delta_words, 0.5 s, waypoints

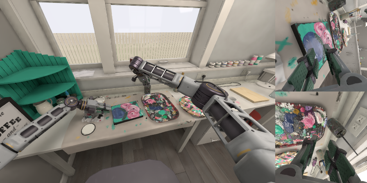R 79 374 658, 37 81 45, -11 -45 89, 30. L -225 507 490, 81 50 29, 47 -86 17, 25. Camera 598, 0 57 82, 100 0 0

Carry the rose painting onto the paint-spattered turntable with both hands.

R left 13 down 32 near 28 tipnear 4 cw 24 tipleft 18 L right 0 tipaway 0
